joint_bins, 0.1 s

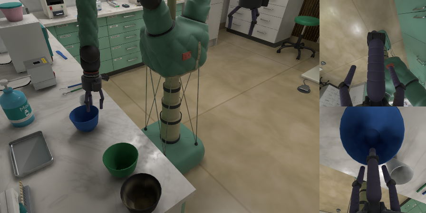R joints 71 19 27 100 -53 5 10, 206 -625 81, 10 -17 -98, -51 -86 10, 54. L joints -30 33 4 94 -20 62 41, 494 -40 388, 0 0 -100, 0 -100 0, 102. Torso joints 405. Camera 1013 -832 682, -64 46 -61, 58 81 0

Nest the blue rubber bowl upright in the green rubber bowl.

128 128 128 128 128 128 128 136 128 128 128 128 128 128 128 255 128
